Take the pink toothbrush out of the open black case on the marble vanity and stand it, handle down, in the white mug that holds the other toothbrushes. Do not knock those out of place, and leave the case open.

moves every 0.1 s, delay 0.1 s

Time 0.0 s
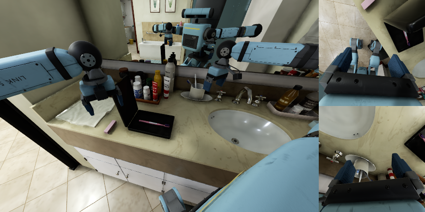C540 R569576377500600500414500449094e647525316 L446569327500600500586500551094e367534267

hold
R500501500
R499504500
R498509500501499502500
R497515500501498503500e502514500
R495520500501498503500e502522502
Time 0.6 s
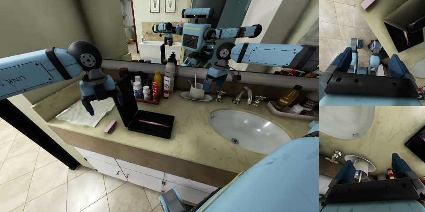C540 R568578377498600501414499448094e648528316 L446569327500600500586500551094e367534267

R491526500502497504500e502525502
R485530500503495505500e499528505
R479533498503494506500e497530506
R472535496503492507500e495533508 Le500500499
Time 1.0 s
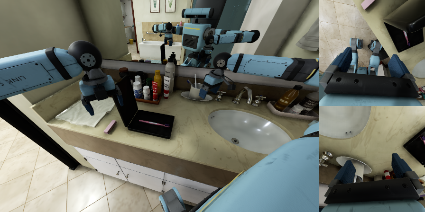C540 R563590377492600504418495443094e648541318 L446569327500600500586500551094e367534267

R465535495504490507500e491535512
R457532494505489508500e487533515
R452530490505488508500e485531516
R448526487506486507500e481528519
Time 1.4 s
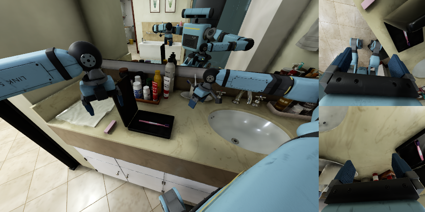C540 R546606375479598507429490431094e642557324 L446569327500600500586500551094e367534267

R445522484507485507500e477526521
R444517482507484507500e475522522
R446513481507484507500e474516522
R450509481507485507500e473512521
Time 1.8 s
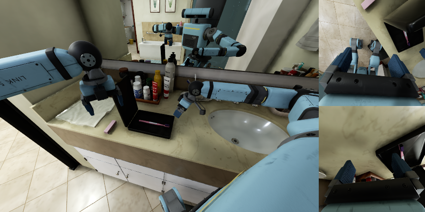C540 R521615367467594511448492415094e630566334 L446569327500600500586500551094e367534267

R455506480506486506500e475509519
R462504481506487505500e477505517
R469502483505489504500e481503514
R477501486504491503500e485501511
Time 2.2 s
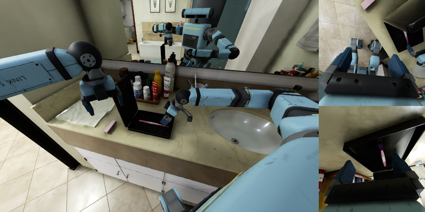C540 R502618359458590512468497405094e620570342 L446569327500600500586500551094e367534267

R484501490503494502500e489500508
R491500495501497501500e494501504
R497500498e498501501
R500500500500500500500e500500500
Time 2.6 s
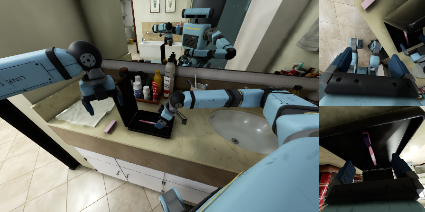C540 R496618355454588511475500403094e617570344 L446569327500600500586500551094e367534267

Re500500500
hold
R500501500500500500460
R501503499500500500460
R502506499500500500460
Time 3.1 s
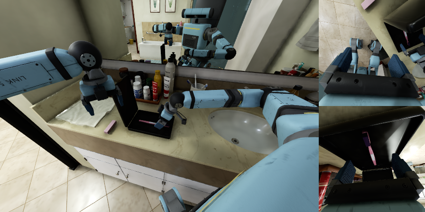C540 R496618355455588512475500403093e617570344 L446569327500600500586500551094e367534267

R502510500500501500460
R502514500500501500462
R502513500
R501511500
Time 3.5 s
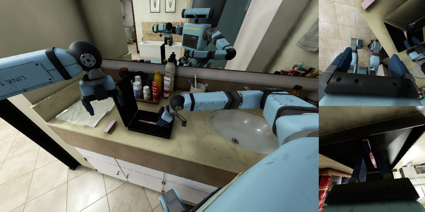C540 R497623355455588512475500403024e617571343 L446569327500600500586500551094e367534267

R500508500
R500504500
hold
hold
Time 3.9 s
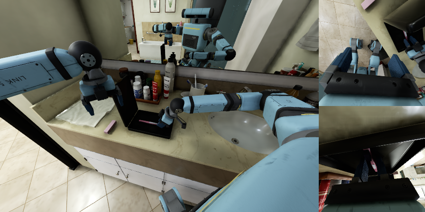C540 R497626355455588512475500403024e617572343 L446569327500600500586500551094e367534267

R500500499500500500476
hold
hold
hold
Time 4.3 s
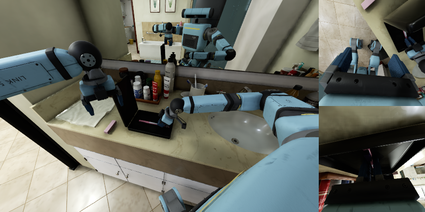C540 R497626355455588512475500403010e617572343 L446569327500600500586500551094e367534267

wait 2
R500496500
R500491501
R502483502500499499500
R504476503501499498500
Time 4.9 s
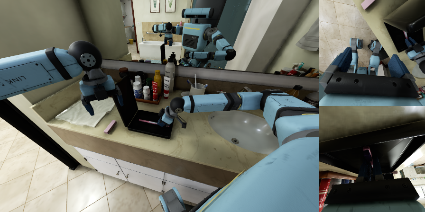C540 R497623355455588512475500403010e618571343 L446569327500600500586500551094e367534267

R510470507501498495500
R517466512501496492500
R524465517502494489500
R529466522503493487500
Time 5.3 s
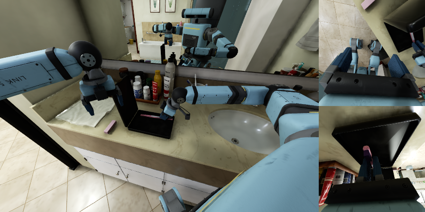C540 R503609359463592512480504402010e621563344 L446569327500600500586500551094e367534267

R532468524503492486500e507477499
R535471526504492485500
R538475528504492484500
R539478529503492484500
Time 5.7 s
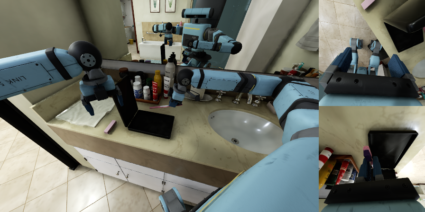C540 R518595370482597513494512401010e625555342 L446569327500600500586500551094e367534267

R540481531503492484500
R542484532504492485500
R542485532504492485500
R543484532504493484500
